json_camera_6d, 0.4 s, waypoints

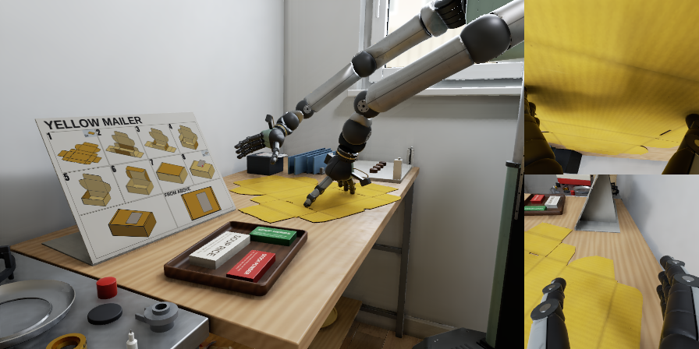R -21 -68 1302, -55 60 -58, -82 -25 51, 126, tips 0 -75 145, 23 74 147, 0 74 147, -23 74 147. L 195 74 1112, -26 83 50, -70 19 -69, 126, tips 0 103 124, 23 -104 127, 0 -102 129, -23 -102 129. Base. Camera 1138, -1 -98 -20
{"right": {"position": [-0.021, -0.068, 1.302], "rotation": [-0.157, -0.762, -0.629, -0.820, -0.254, 0.513], "gripper": 0.126, "thumb": [0.000, -0.075, 0.145], "index": [0.023, 0.074, 0.147], "middle": [0.000, 0.074, 0.147], "ring": [-0.023, 0.074, 0.147]}, "left": {"position": [0.195, 0.074, 1.112], "rotation": [0.668, 0.527, -0.526, -0.697, 0.194, -0.690], "gripper": 0.126, "thumb": [0.000, 0.103, 0.124], "index": [0.023, -0.104, 0.127], "middle": [0.000, -0.102, 0.129], "ring": [-0.023, -0.102, 0.129]}, "base": [0.000, 0.000, 0.000]}

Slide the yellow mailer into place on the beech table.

{"right": {"position": [-0.021, -0.068, 1.302], "rotation": [-0.157, -0.762, -0.629, -0.820, -0.254, 0.513], "gripper": 0.126, "thumb": [0.000, -0.075, 0.145], "index": [0.023, 0.074, 0.147], "middle": [0.000, 0.074, 0.147], "ring": [-0.023, 0.074, 0.147]}, "left": {"position": [0.223, 0.087, 1.091], "rotation": [0.761, 0.503, -0.409, -0.565, 0.204, -0.800], "gripper": 0.126, "thumb": [0.000, 0.102, 0.125], "index": [0.023, -0.100, 0.131], "middle": [0.000, -0.102, 0.129], "ring": [-0.023, -0.102, 0.129]}, "base": [0.000, 0.000, 0.000]}
